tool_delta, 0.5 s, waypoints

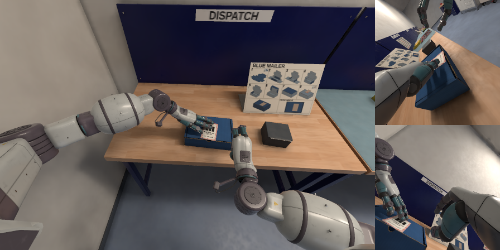R 202 532 381, 11 57 81, 8 -82 57, 37, tips 21 30 153, 30 87 155, 5 87 154. L 4 642 536, 6 97 22, -100 6 3, 36, tips 73 -128 92, 38 -178 119, 6 -190 125. Base. Camera 695, 0 76 65, 100 0 0

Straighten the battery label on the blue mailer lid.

R500500500500500500501t500500500i500500500m500500500 L494502502497499492499t499500500i500501500m500501501
